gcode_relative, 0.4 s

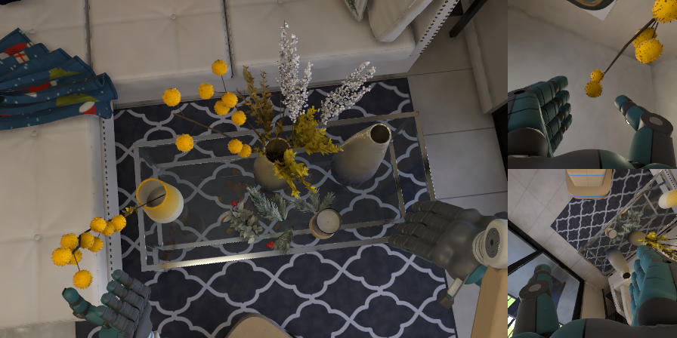R 618 45 1242, 1 0 -100, 1 100 0, 156, tips 0 -96 181, 43 93 184, 14 93 184, -14 93 184, -43 93 184. L 100 559 1128, 18 64 74, -58 68 -45, 88, tips 0 58 180, 43 -56 184, 14 -56 184, -14 -56 184, -43 -56 184. Camera 346 318 2223, 17 13 -98, 62 -78 0

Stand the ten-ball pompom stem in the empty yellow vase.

T1 G91 G1 X0.2 Y0.7 Z0.1 A0.1 B-0.1 C0.0 S156.4
T2 G91 G1 X-1.5 Y-4.1 Z-3.0 A0.0 B0.0 C0.0 S133.5
T2 M100 (thumb) 0.0 18.7 0.3
T2 M100 (index) 0.0 -19.0 0.2
T2 M100 (middle) 0.0 -19.0 0.2
T2 M100 (ring) 0.0 -19.0 0.2
T2 M100 (little) 0.0 -19.0 0.2
